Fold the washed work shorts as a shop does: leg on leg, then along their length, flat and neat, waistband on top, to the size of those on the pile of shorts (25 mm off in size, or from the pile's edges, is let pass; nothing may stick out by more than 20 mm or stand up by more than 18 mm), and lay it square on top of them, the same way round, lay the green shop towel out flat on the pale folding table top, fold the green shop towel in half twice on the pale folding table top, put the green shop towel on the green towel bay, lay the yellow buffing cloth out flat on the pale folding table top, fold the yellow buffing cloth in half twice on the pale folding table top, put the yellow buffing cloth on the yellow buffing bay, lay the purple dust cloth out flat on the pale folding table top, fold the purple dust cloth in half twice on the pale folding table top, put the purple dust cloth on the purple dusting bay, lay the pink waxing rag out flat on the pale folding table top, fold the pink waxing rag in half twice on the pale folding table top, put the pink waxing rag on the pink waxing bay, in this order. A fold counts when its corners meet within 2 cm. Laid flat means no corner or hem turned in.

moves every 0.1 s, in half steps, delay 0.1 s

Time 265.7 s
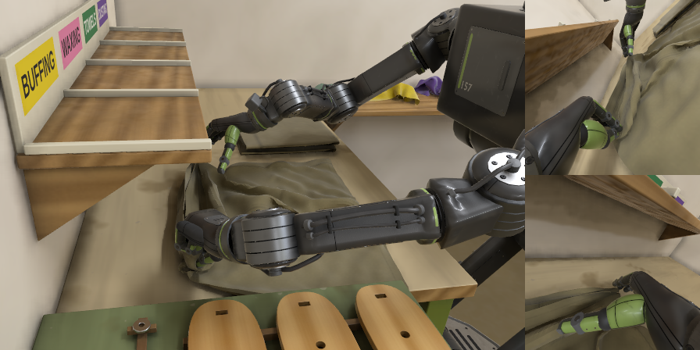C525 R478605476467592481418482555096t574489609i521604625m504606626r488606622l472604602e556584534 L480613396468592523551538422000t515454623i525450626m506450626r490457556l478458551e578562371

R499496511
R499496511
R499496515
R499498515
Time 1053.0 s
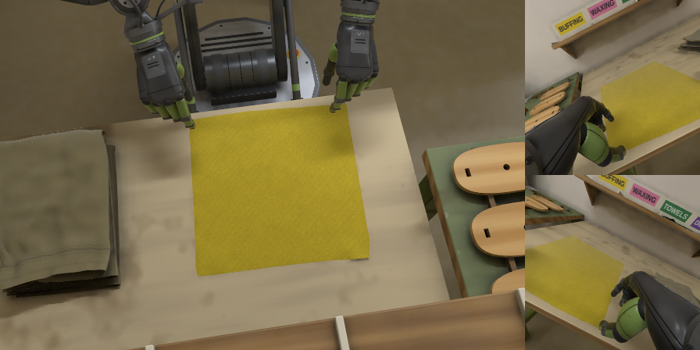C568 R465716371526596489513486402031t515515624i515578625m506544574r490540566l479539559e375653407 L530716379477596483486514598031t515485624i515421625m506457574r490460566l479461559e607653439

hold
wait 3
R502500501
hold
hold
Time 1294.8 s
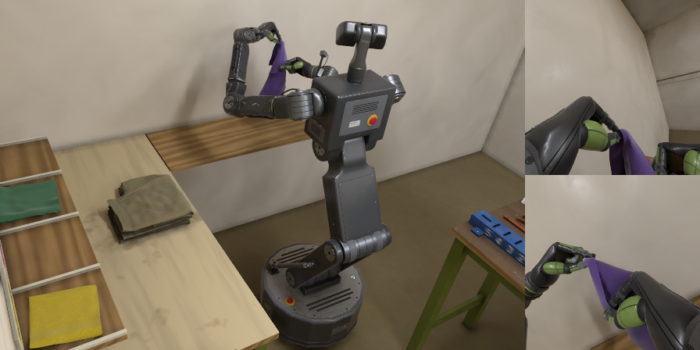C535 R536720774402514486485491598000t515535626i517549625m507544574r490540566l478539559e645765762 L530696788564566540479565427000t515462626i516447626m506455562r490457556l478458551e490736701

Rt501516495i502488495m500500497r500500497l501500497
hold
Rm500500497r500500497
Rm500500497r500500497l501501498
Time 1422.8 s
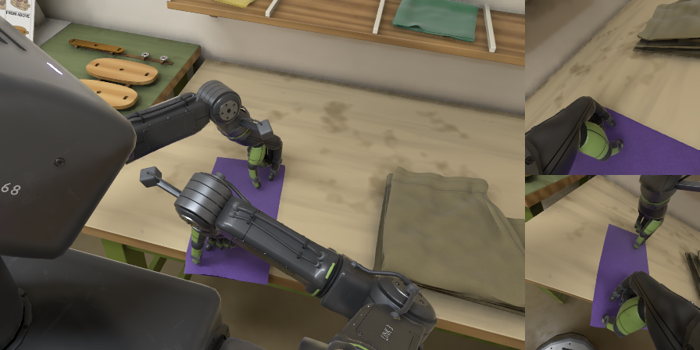C543 R478669380475596489545522586013t515526624i515567625m506544574r490540566l479539560e545636328 L508669428502597478426486434014t515474625i515434625m506456574r490460566l479461559e427618378

R478504507498518500500 L511504483500518500500
R486504503500512500500 L505504488498512500500i500496501
R494502498
R498502498
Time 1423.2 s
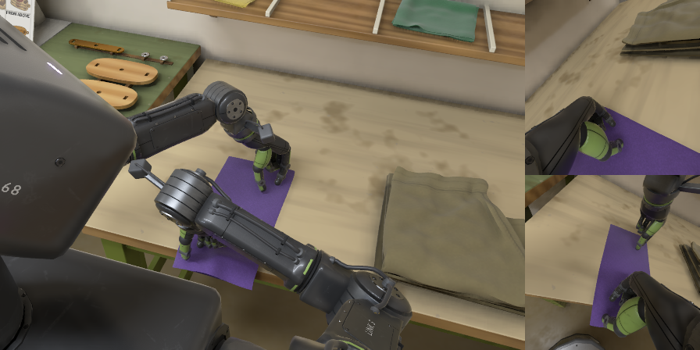C543 R474669382473596492556522580013t515526624i515567625m506544574r490540566l479539560e538638330 L510669425499597478419486443014t515474625i515433625m506456574r490460566l479461559e431617377

L500504496500500500500i500497500
hold
L498504496
hold
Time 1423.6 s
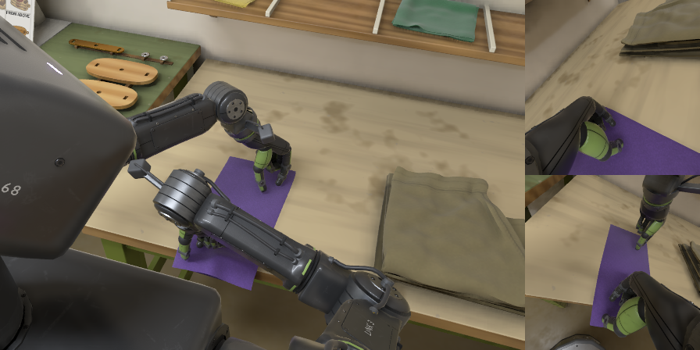C543 R474669382473596492556522580013t515526624i515567625m506544574r490540566l479539560e538638330 L511669425500597478419487443014t515474625i515433625m506456574r490460566l479461559e430617377

Li499497501
hold
R498500498 L498500496
R498492498i499503501 L498492496
R500484498 L498486496
R500478498i500501500e506482510 L500478498i500499500
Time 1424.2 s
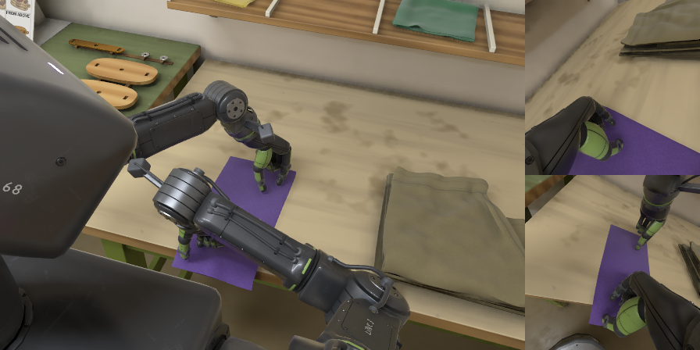C543 R474667382473596491556523580015t515526624i515569626m506544574r490540566l479539560e538637331 L510668424499597477419486443015t515474625i515431626m506456574r490460566l479461559e430617377

R500478498i500498499 L500474498i500502500
R500478498e507476514 L500474498
R498482498 L498482498
hold
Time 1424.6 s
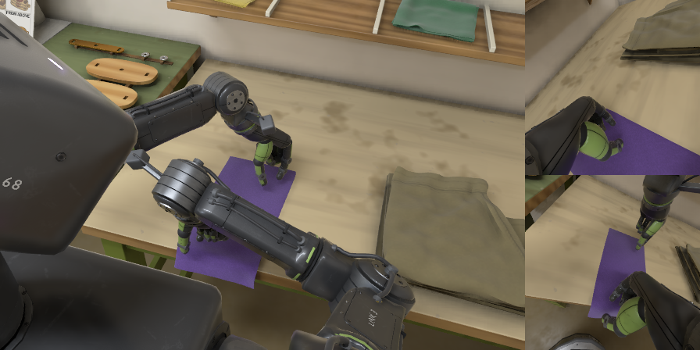C543 R474663382473596492556523580014t515526624i515567625m506544574r490540566l479539560e539634333 L511664425499597478419486443015t515474625i515432626m506456574r490460566l479461559e430615378

hold
hold
hold
hold
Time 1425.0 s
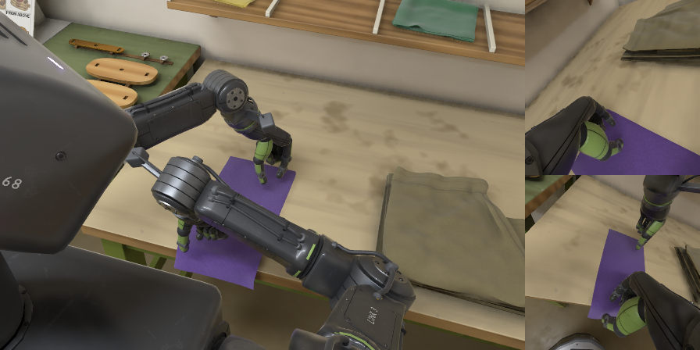C543 R474663382473596491556523580014t515526624i515567625m506544574r490540566l479539560e539633333 L511663425499597477419486443014t515474625i515432626m506456574r490460566l479461559e429615378

hold
Le498488504
hold
R504498498502498500500t500491500i500509500 L492494500500498500500t500507500i500494500e488486511
R516494493506496502500t500479500i500521500e524494493 L474488499500494496500t500519500i500482500
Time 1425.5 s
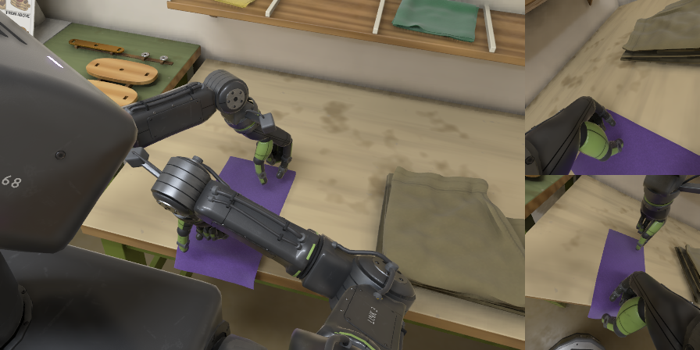C543 R475663382473596492555522580016t515525624i515569625m506544574r490540566l479539560e540633333 L510663424499597477419486443016t515475625i515431626m506456574r490460566l479461559e428612379

R528486491510492504500t500469500i500531500 L452480500500490492500t500529500i500471500
R537482486514488503500t500473499i500526499 L432474499497486488500t500528499i500472498
R545482482518484505500 L422472496497482486500t500519499e400528503
R549480480520482507500 L417468490497480484500
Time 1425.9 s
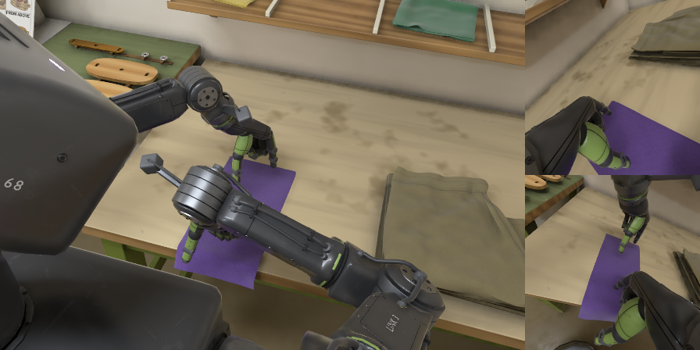C543 R481661380471596498549517586063t515494624i515601625m506544574r490540566l479539560e547632330 L500659425508597477423491436061t515505625i515401625m506456574r490460566l479461559e415614382

R549480480522480507500t500498500 L423470482497478484500
R543484482524480507500 L435480473497476484500
R539486484524480507500 L444488467499478484500
R533490484520484503500 L450496454503484484500
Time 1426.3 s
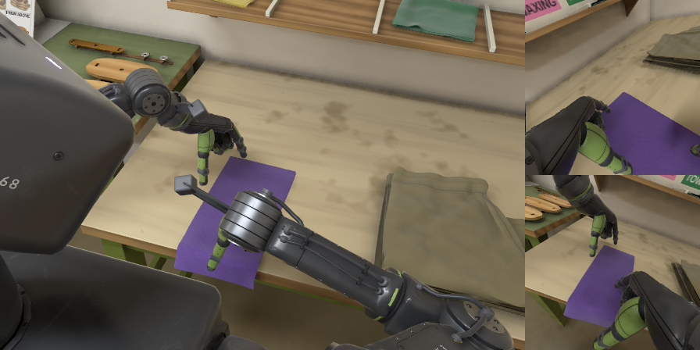C543 R491657376466594510535503594068t515490624i515603625m506544574r490540566l479539560e563630315 L485654421523595479435499424068t515510624i515397624m506456574r490460566l479461559e392620380

R529492485518486501500 L455498442507488484500
R525494487518488501500 L456500428509488486500
R521494487518488501500 L460498422509490486500
R515496487518488499500 L464500416509490486500
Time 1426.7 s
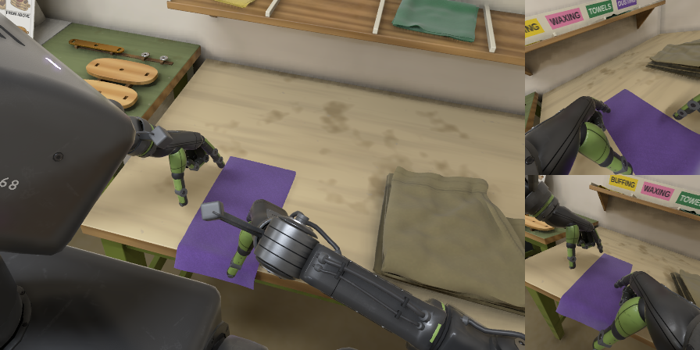C543 R497655374463591520524488596067t515491624i515603625m506544574r490540566l479539560e574626299 L475654406537592489444513418068t515510624i515397624m506456574r490460566l479461559e371627369

R510498490520488499500 L470502417511490485500
R500500492524490497500 L480504419517492485500
R492500494526492497500 L492506424521492485500
R484500495530492495500 L503508430523492485500e485548441
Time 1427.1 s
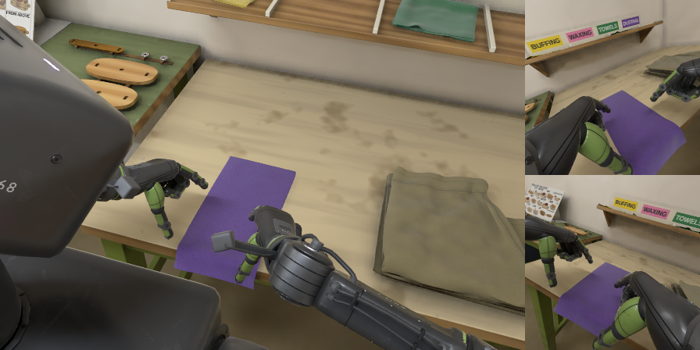C543 R498655373463588530517474595067t515491624i515603625m506544574r490540566l479539560e576626293 L470654391547588501452527417068t515510624i515397624m506456574r490460566l479461559e362632359

R482500495530494493500 L507508436527494485500
R484502493530496493500e489526475 L503508446529494487500
R487506489532498492500 L498512460529494489500
R489516481532500492500 L492520468529496489500
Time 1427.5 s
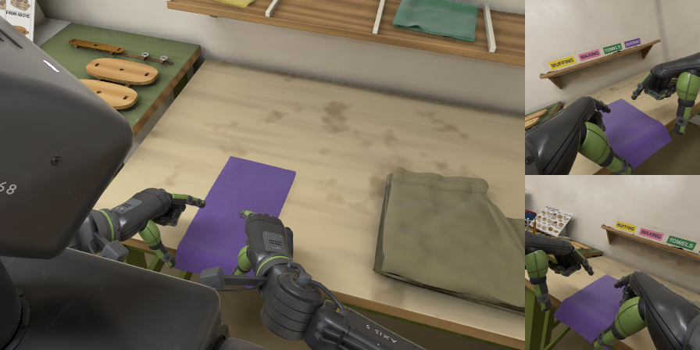C543 R495656372467580550510450586067t515491624i515603625m506544574r490540566l479539560e573633285 L471656378556580523461550423068t515510624i515397624m506456574r490460566l479461559e359645341

R491526476532502490500 L491528474532496490500
R491534476531502488500 L493532478532496492500
R491540478531504488500e472536453 L493534484532496492500e502528414
R495540488530504491500 L496534492532496490500
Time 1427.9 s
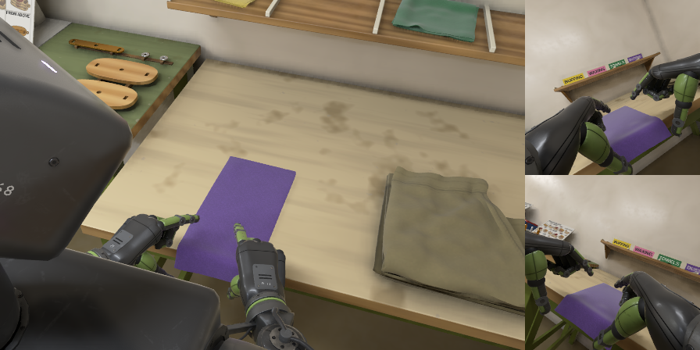C543 R493661368473570565507434574067t515491624i515603625m506544574r490540566l479539560e569639276 L470661374560570539466566434068t515510624i515397624m506456574r490460566l479461559e358650326

R500540496530504491500 L498538498532496490500e526528409
R502534504528504493500 L500540504528494493500
R502530510526504493500 L502538510524494495500
R505526512520504495500 L505530512518496495500e518512497
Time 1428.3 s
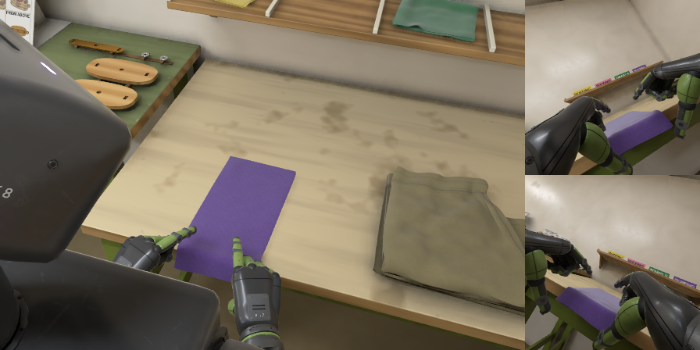C543 R493669368479557580505419559067t515491624i515603625m506544574r490540566l479539560e563646270 L470669375562556555472581448068t515510624i515397624m506456574r490460566l479461559e362656308

R504520510514504497500 L505518512514498495500
R502510506 L502506506508500496500
L500500502
hold
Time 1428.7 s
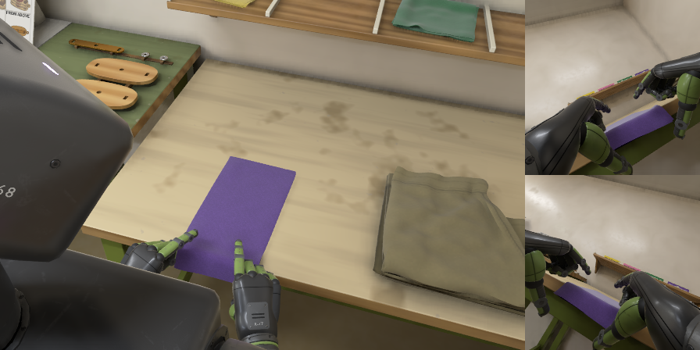C543 R494672370481550585505414552067t515491624i515603625m506544574r490540566l479539560e559649271 L470673377563549560475586455068t515510624i515397624m506456574r490460566l479461559e364657310

hold
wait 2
R502498502 L500500504
R502498504
hold
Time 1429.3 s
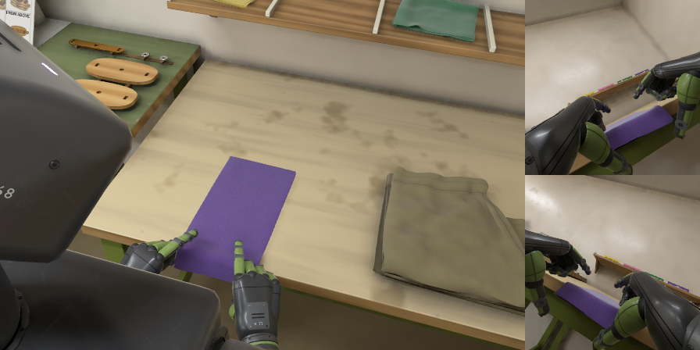C543 R494672370481550585505415552067t515491624i515603625m506544574r490540566l479539560e560649271 L471673377563549560475586455068t515510624i515397624m506456574r490460566l479461559e365657310

hold
L500498500
hold
hold
hold
hold
hold
hold
hold
R500500500
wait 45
R502502506 L502498508e508504496
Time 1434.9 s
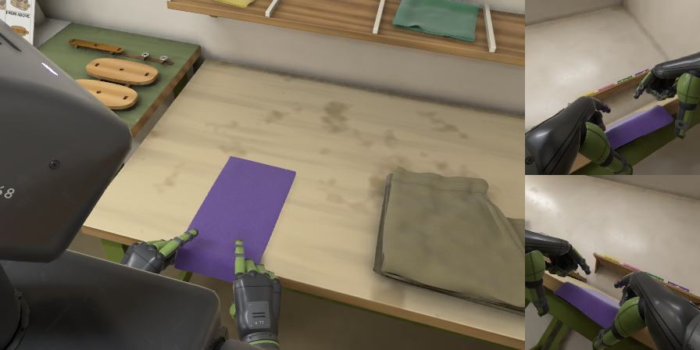C543 R494672370481550585505415552067t515491624i515603625m506544574r490540566l479539560e560649271 L471673377563550560475586455068t515510624i515397624m506456574r490460566l479461559e365657310

R505504512 L505498514
R507502520 L507498522
R507502526 L509498528
R509502528 L509498530
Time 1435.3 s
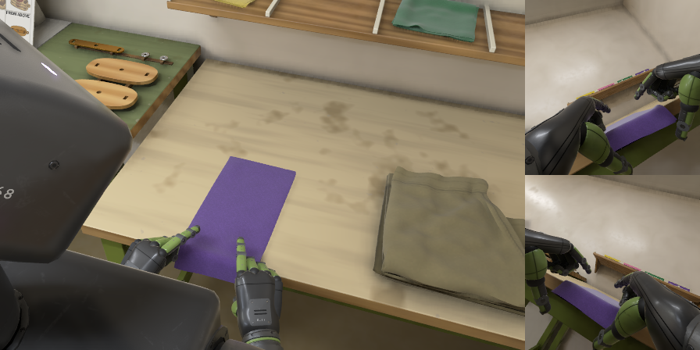C543 R496673373481550585505414552067t515491624i515603625m506544574r490540566l479539560e559649273 L472673380563549560475586455068t515510624i515397624m506456574r490460566l479461559e367659312

R509500528 L509500528
R509498528 L507498524
R509498528 L505498522
R507498522 L501498516
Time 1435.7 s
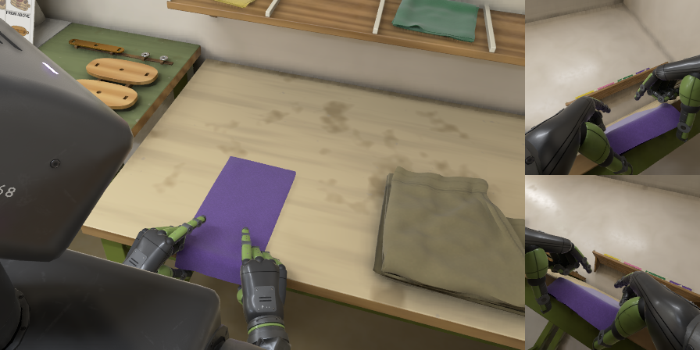C543 R498673379481550585505414552067t515491624i515603625m506544574r490540566l479539560e559649276 L474673386563550560475586455068t515510624i515397624m506456574r490460566l479461559e370660315

R503496516 L500496510
hold
hold
hold
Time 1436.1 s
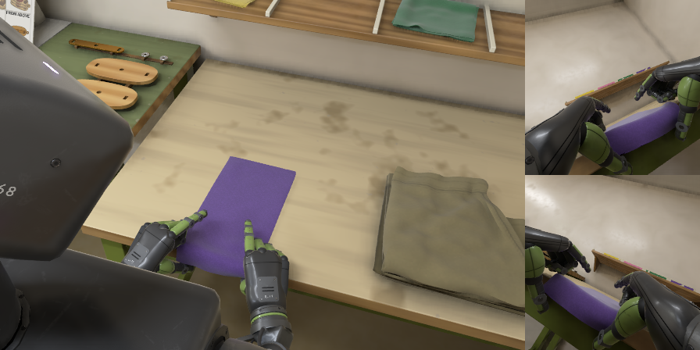C543 R498673382481550584505415552068t515490624i515603625m506544574r490540566l479539560e559649278 L474672388563550560475586455068t515510624i515397624m506456574r490460566l479461559e370660316

hold
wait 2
R500492496 L498492496
R500486492 L498486494
R498488494
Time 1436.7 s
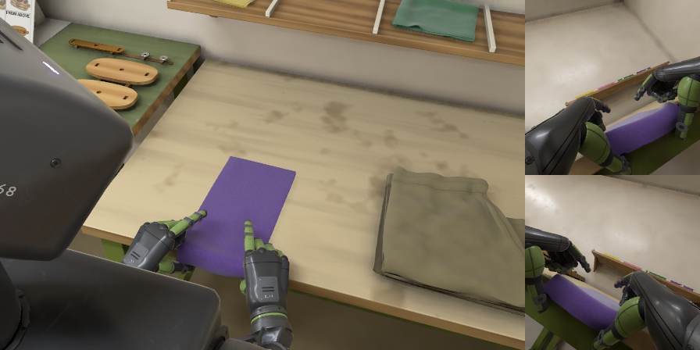C543 R498672381481550585505415552068t515490624i515603625m506544574r490540566l479539560e559649277 L474671387563550560475586455068t515510624i515397624m506456574r490460566l479461559e370660315

R498494496 L500494498
R498494492 L498492496
R495492486 L496486492
R493484484 L495482488
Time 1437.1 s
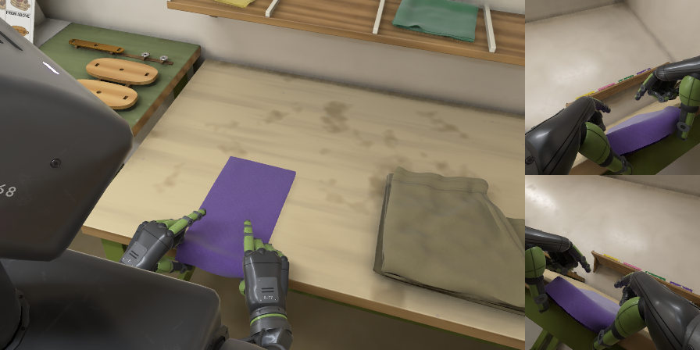C543 R498670379481550584505415552068t515490624i515603625m506544574r490540566l479539560e560649276 L473670387563549560475586455068t515510624i515397624m506456574r490460566l479461559e370660314

R495476484 L497480486
R497468486 L497472488
R500464490 L498468490
R500474496 L500478494
